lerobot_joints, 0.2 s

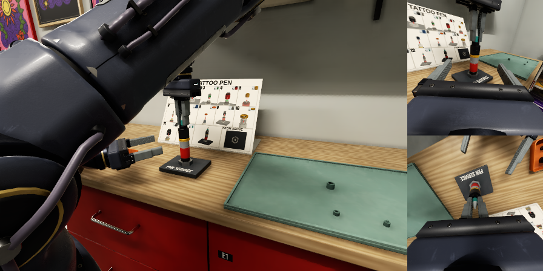R joints 9 50 48 75 -53 84 60, 542 -97 156, 0 0 -100, 27 96 0, 12. L joints 8 67 15 125 140 81 -32, 473 -36 96, 73 -68 9, -68 -73 0, 110. Torso joints 530. Base. Camera 16 -403 288, 87 40 -29, 41 -91 -3
{"right_j1.pos": 8.8, "right_j2.pos": 50.0, "right_j3.pos": 48.1, "right_j4.pos": 75.3, "right_j5.pos": -52.7, "right_j6.pos": 84.3, "right_j7.pos": 60.1, "right_grip.pos": 11, "left_j1.pos": 7.8, "left_j2.pos": 66.7, "left_j3.pos": 14.7, "left_j4.pos": 125.4, "left_j5.pos": 139.8, "left_j6.pos": 80.7, "left_j7.pos": -32.4, "left_grip.pos": 100, "t1.pos": 530.0, "forward.pos": 0.0, "left.pos": 0.0, "turn_left.pos": 0.0}

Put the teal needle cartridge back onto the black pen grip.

{"right_j1.pos": 7.9, "right_j2.pos": 49.0, "right_j3.pos": 45.4, "right_j4.pos": 75.7, "right_j5.pos": -50.5, "right_j6.pos": 82.5, "right_j7.pos": 75.6, "right_grip.pos": 0, "left_j1.pos": 7.8, "left_j2.pos": 66.8, "left_j3.pos": 14.6, "left_j4.pos": 125.4, "left_j5.pos": 139.8, "left_j6.pos": 80.8, "left_j7.pos": -32.5, "left_grip.pos": 100, "t1.pos": 530.3, "forward.pos": 0.0, "left.pos": 0.2, "turn_left.pos": 0.0}
